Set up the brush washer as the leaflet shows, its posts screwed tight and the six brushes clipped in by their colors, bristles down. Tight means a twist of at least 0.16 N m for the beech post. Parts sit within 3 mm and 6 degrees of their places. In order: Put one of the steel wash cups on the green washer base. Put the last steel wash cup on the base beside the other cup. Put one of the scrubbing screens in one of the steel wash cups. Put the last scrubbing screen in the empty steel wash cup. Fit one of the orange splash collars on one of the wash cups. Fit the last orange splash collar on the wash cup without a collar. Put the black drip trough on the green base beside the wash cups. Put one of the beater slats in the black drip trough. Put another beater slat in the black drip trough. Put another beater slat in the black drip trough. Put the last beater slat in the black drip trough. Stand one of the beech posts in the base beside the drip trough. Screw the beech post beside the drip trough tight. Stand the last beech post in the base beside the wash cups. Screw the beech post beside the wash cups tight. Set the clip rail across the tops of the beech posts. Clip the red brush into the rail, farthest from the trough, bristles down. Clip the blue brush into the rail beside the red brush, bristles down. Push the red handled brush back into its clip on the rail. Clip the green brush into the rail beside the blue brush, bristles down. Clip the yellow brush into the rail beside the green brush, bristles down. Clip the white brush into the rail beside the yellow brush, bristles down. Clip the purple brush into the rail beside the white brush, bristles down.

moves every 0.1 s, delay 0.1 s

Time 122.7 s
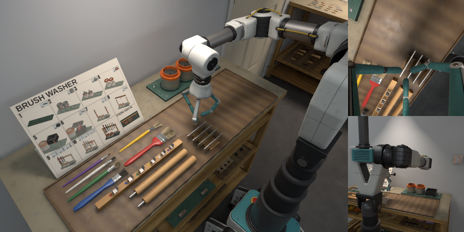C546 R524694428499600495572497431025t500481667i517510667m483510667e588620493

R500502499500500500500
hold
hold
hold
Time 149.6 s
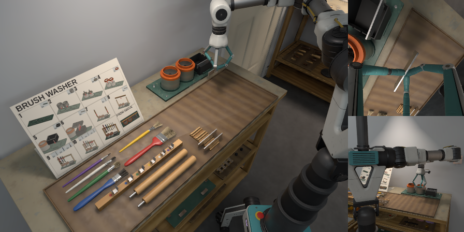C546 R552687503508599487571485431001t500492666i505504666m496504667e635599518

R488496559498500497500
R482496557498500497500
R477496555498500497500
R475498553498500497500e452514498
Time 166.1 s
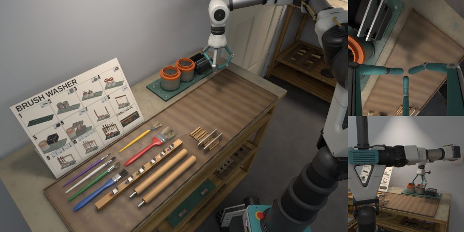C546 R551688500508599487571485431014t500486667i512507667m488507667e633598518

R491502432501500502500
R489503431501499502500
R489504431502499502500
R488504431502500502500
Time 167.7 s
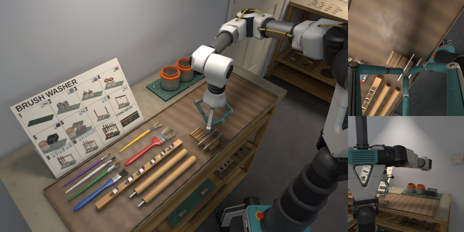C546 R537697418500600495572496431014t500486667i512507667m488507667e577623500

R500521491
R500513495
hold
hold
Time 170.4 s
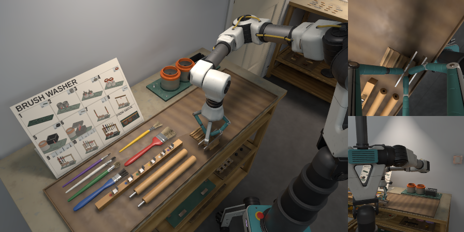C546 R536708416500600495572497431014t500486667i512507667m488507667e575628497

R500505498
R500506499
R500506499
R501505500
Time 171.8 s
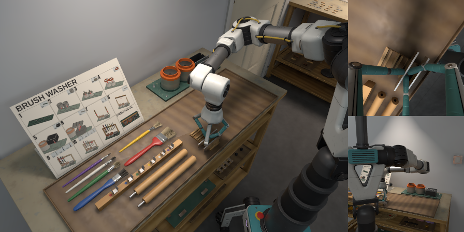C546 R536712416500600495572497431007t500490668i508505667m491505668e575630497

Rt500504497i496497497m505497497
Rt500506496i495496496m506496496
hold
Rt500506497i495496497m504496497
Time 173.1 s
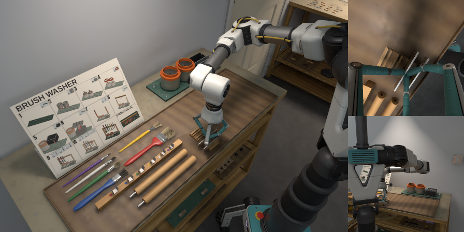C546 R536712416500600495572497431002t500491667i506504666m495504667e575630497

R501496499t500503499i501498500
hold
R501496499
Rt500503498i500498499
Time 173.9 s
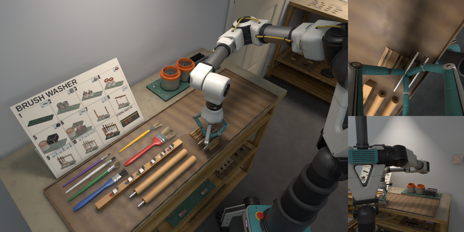C546 R536711416500600495572497431003t500491667i506504666m494504667e575630497

R501478498
R502472500
R504469508t500504498
R506469519499500500500
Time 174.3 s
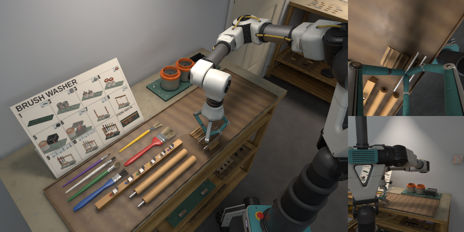C546 R536706415500600495572497431003t500491667i506504666m494504667e575628497

R508475534499500499500
R511482546499500498500
R512487555499500498500
R512489558498500498500
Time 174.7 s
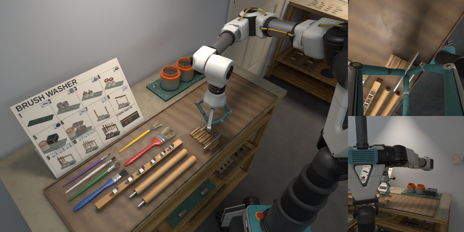C546 R538698424500600494572496431003t500491667i506504666m494504667e582622504

R512489559498500498500
R512489559
R511490557499500498500
R511491556499500498500
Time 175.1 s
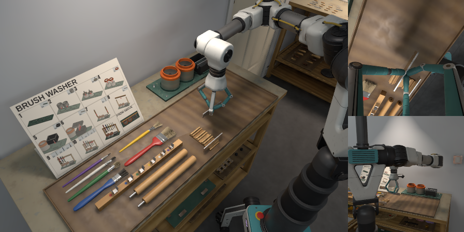C546 R541695443502600492572493431003t500491667i506504666m494504667e600615513

R511492555498500498500
R512491556
R512491557499500499500
R513491558499500499500
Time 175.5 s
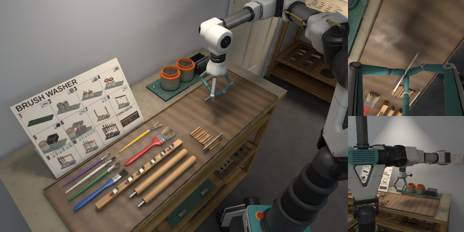C546 R545692461505599490572490431003t500491667i506504666m494504667e615607517

R513492559499500498500
R514492558499500498500
R514492558499500498500e531487500
R515492558499500498500
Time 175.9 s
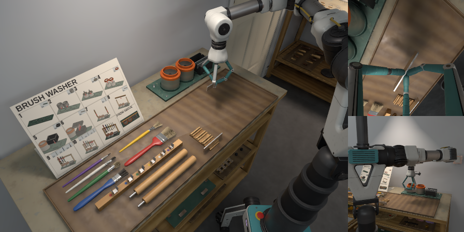C546 R548690480506599488572487431003t500491667i506504666m494504667e626601518

R512493559499500499500
R509493560498500499500
R504494559498501499500
R500494558498501498500
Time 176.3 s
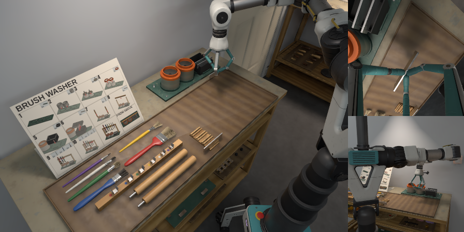C546 R552688499508599486572485432003t500491667i506504666m494504667e634597518

R492494556499500498500
R486494555498500497500
R480496553498500497500
R476497551498500497500
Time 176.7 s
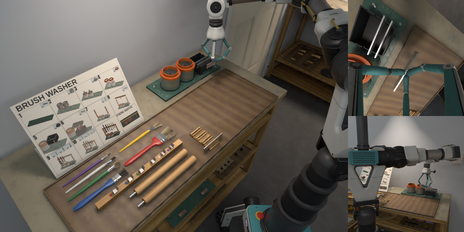C546 R550687518510598484571481432003t500491667i506504666m494504667e632598518

R473498551498500498500e452521497
R473498550499500498500
R475502545499500498500
R479508536499500498500e447519490
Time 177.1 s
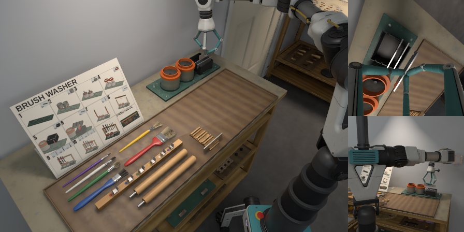C546 R542686535513597480570477433003t500491667i506504666m494504667e618605518

R485516524
R490521514501500499500
R495522506m500497500
R498520502
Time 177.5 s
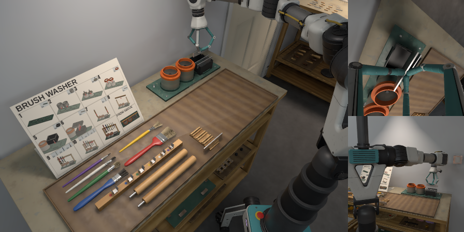C546 R536690545515596478569474433003t500491667i506504666m494504667e605610515

R499513499
hold
hold
Rt500503498i500497499
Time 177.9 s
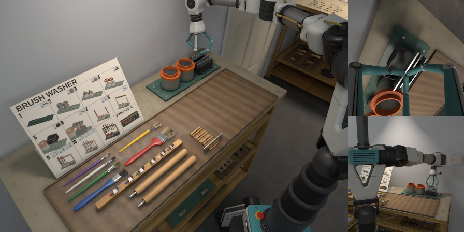C546 R535696546516597479569474433003t500491667i506504666m494504667e602612514

Rm500498499
hold
Ri498499499m502499498
Rt500504498i497498498m503498498
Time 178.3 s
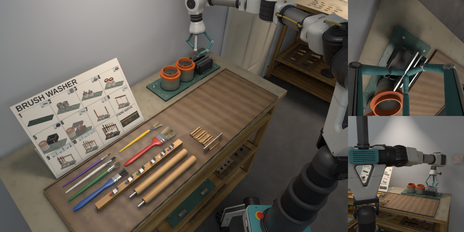C546 R535696546515597479569474433003t500491667i506504666m494504667e603612514

hold
R502497498t500505498i497497498m503497498
hold
hold
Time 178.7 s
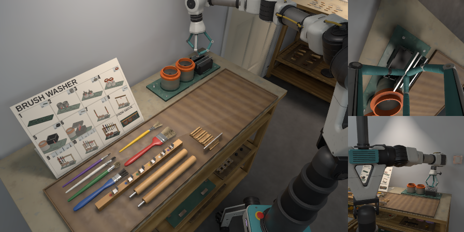C546 R535696546515597479569475433002t500491666i506504666m494504666e603612514

hold
Rt500503499i498497499m502497499
Rm501498499
R500499498i499498499
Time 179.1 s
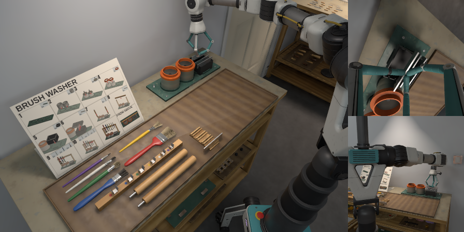C546 R535696546515597479569475433002t500491667i506504666m494504666e603612514

R499500497501499500500
R498501496501499499500t500503499i500498499m500498500
R498502496502499499500t500502499m500499500
R499503497502499499500
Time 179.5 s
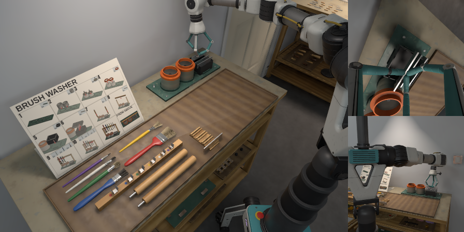C546 R535696545516597480570475433003t500491667i506504667m494504667e603612514

R500503498m500499500
Rt500502499i500499500m500499499
hold
hold
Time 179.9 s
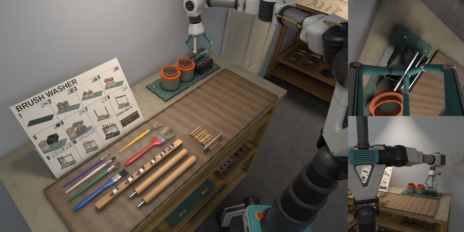C546 R534698545517597482570475433003t500491667i506504667m494504667e602613514

hold
R502499499500501501500
R504499501501501502500i499498499m501498499
hold
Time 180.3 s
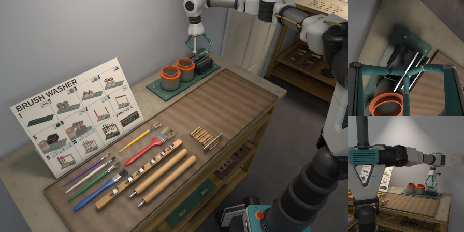C546 R534698545517597482570475433003t500491667i506505667m494505667e602613514

R504499501501501502500
R502500500501501502500
hold
R501500499
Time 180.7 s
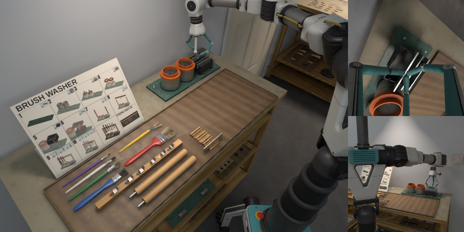C546 R534698546515597482570477432003t500491667i506504667m494504667e604612514

hold
hold
hold
R501499498501500499500
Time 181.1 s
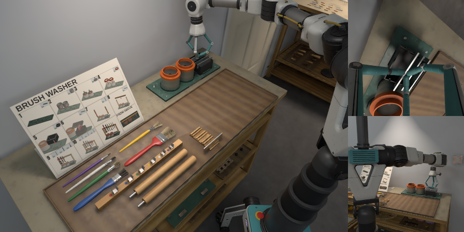C546 R534699546514598483570478432003t500491667i506504666m494504667e604612514

R500500498501499499500
R500501497
R500502498
R501502498
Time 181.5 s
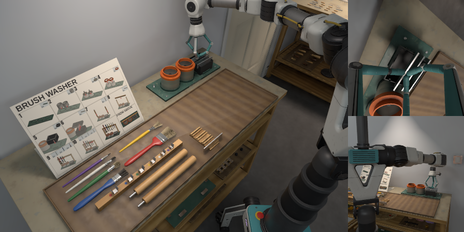C546 R534699546515598484570478432003t500491667i506504666m494504667e604613514

hold
hold
hold
Rt500503498m500499500
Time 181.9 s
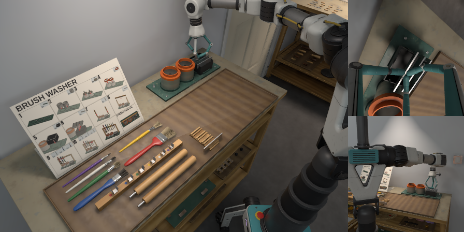C546 R534700546515597484570478432003t500491667i506504666m494504666e603613514

hold
hold
Rm501499500
Ri499498499
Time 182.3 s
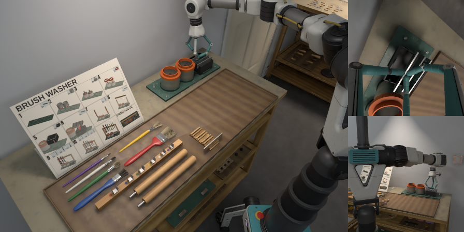C546 R534700546515597484570478432003t500491667i506504666m494504667e603613514

hold
R502499498
hold
hold
hold
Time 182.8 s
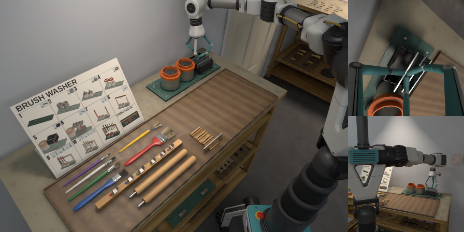C546 R534700546515598484570478432003t500491667i506505666m494505667e604613514

R501499498
hold
hold
R501499498
Rt500502499m500498500
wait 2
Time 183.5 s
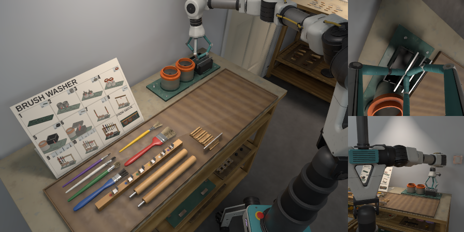C546 R534701546515597484570478432003t500491667i506505666m494505667e604613514

R501499498
hold
hold
R502499499
hold
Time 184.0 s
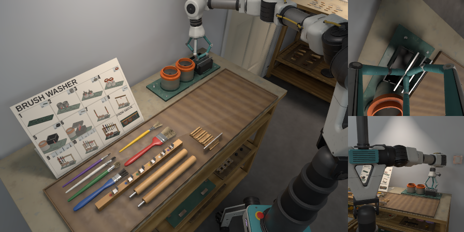C546 R534701546515597484570478432003t500491667i506504666m494504667e604613514

Ri500498499
Rm500499499
hold
Rt500502499
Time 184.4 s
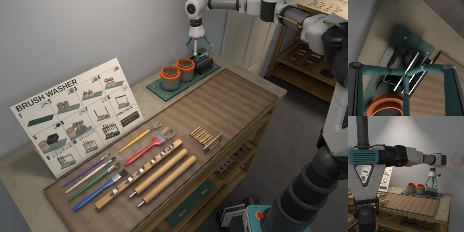C546 R534701546515597484570478432003t500491667i506504666m494504667e604613514

Rt500501500i500499500m500499500
Rt500499500i501500500m500500501
Rt500498500i501501500m499501500
Rt500498500i502501500m498501500
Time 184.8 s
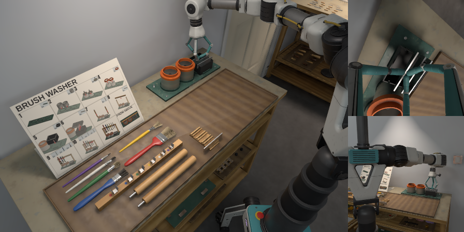C546 R534701546515597484570478432004t500490668i506505666m494505667e604613514

Rt500498500i503502500m497501500
Rt500497500i504502500m496502500
Rt500498500m496502500
Ri502501501
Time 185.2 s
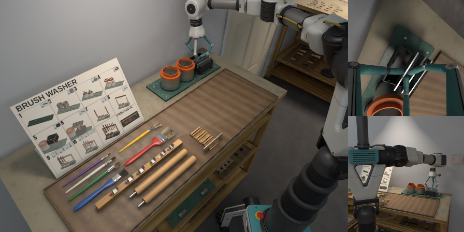C546 R534701546515597484570478432012t500487668i510507666m490506667e604613514

Rm499500500
Ri501500501
R501496498
R501493497
R501489498
R501486498
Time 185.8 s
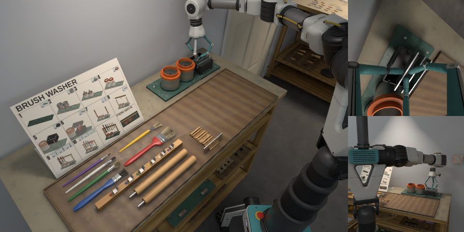C546 R534701546515597484570478432014t500486668i511507667m488507667e604613514

R500484499
R500484499
hold
hold
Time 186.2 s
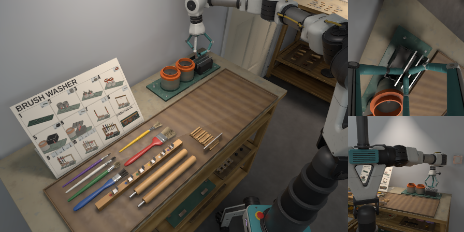C546 R534697546515598484570478432014t500486668i511507667m488507667e604612515

R501496499
hold
hold
hold
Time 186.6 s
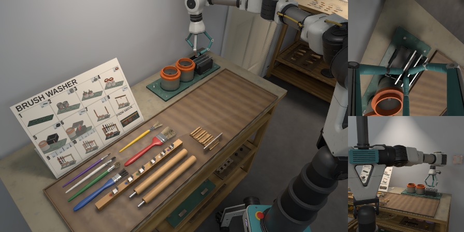C546 R534695546515598484570478432014t500486668i511507667m488507667e604611515

R503493497
R504487496
R507478493
R510474488501500500500
R514476477
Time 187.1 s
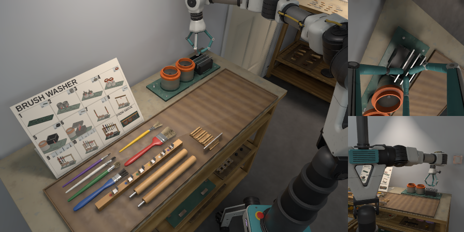C546 R535692545515598484570478432014t500486668i511507667m488507667e606610515

R519483464502500501500
R524492452502500502500
R529498443502500503500
R531502438501500503500
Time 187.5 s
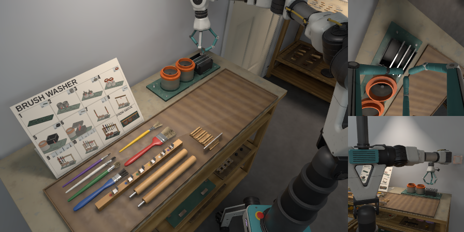C546 R540687537514598486570480432014t500486668i511507667m488507667e616605517

R530503436501500503500
R527504435501500503500
R522504434501500503500
R516504433501500503500
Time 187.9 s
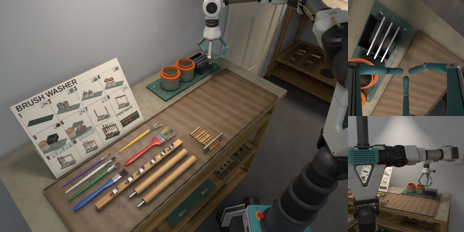C546 R549688517510599489571485431014t500486668i511507667m488507667e630598518

R510504432
R502504432500500502500
R497505432500500502500
R492505431
